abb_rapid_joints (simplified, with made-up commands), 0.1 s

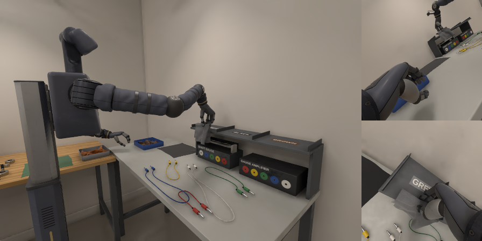R joints 77 23 -59 60 53 -85 33, 701 -194 240, -23 2 -97, 97 -7 -23, 0, tips 16 43 123, 22 58 126, 4 57 125, -13 53 122, -27 54 109. L joints -46 43 17 114 -44 26 88, 366 319 72, 48 -40 -78, -72 33 -61, 25, tips 15 -27 125, 21 -67 126, 4 -67 126, -13 -67 122, -28 -70 109. Torso joints 781. Base. Camera -33 -955 432, 58 80 -15, 81 -59 -2
T_ROB_R: MoveAbsJ [76.8,23.5,-59.1,60.2,52.9,-85.4,33.1], v10, fine, tool0;
T_ROB_R: g_MoveTo 0.0;
T_ROB_R: Set_thumb [16.2,42.9,122.5];
T_ROB_R: Set_index [21.7,57.8,125.5];
T_ROB_R: Set_middle [4.4,57.2,125.4];
T_ROB_R: Set_ring [-12.9,52.5,122.1];
T_ROB_R: Set_little [-27.2,54.2,109.3];
T_ROB_L: MoveAbsJ [-46.3,43.2,17.3,114.1,-44.0,26.4,88.5], v10, fine, tool0;
T_ROB_L: g_MoveTo 25.3;
T_ROB_L: Set_thumb [15.0,-26.5,124.8];
T_ROB_L: Set_index [21.2,-67.1,125.8];
T_ROB_L: Set_middle [3.6,-66.6,125.8];
T_ROB_L: Set_ring [-12.5,-67.1,121.8];
T_ROB_L: Set_little [-27.5,-69.5,109.4];
Set_torso [780.6];
Set_base [0.0,0.0,0.0];

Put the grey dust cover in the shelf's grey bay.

T_ROB_R: MoveAbsJ [77.6,21.3,-59.2,55.3,51.8,-82.6,31.1], v200, fine, tool0;
T_ROB_R: Set_thumb [17.1,56.6,116.8];
T_ROB_R: Set_index [20.8,47.3,122.0];
T_ROB_R: Set_middle [4.6,51.6,123.0];
T_ROB_R: Set_ring [-12.7,52.6,121.8];
T_ROB_R: Set_little [-27.0,54.1,109.3];
T_ROB_L: g_MoveTo 25.6;
T_ROB_L: Set_thumb [14.8,-26.3,124.8];
T_ROB_L: Set_middle [3.6,-66.6,125.7];
T_ROB_L: Set_ring [-12.8,-66.9,121.3];
T_ROB_L: Set_little [-27.5,-69.7,109.4];
Set_base [0.2,0.0,0.0];
